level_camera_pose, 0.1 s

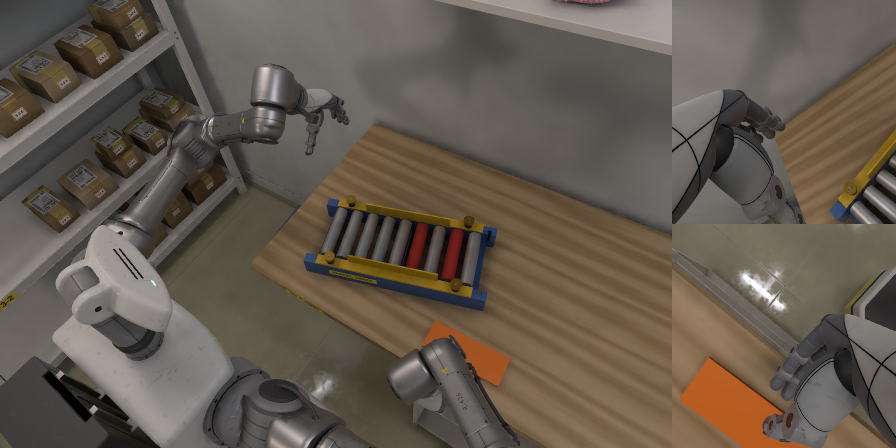R 131 1065 336, 52 56 65, -20 82 -54, 24, tips 13 16 134, 23 58 135, 5 56 136, -12 53 131. L -113 755 808, 0 100 0, -60 0 -80, 104, tips 9 10 133, 25 -112 135, 7 -113 135, -11 -113 131. Base. Camera 1103, -10 80 59, 99 12 0
R533766334552556565480582446024t500500500i500500500m500500500r500500500 L472689452500600500440500420104t500500500i500500500m500500500r500500500 B500500500

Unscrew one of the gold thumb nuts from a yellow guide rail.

R533764335551559563479579443024i500499500m500499499
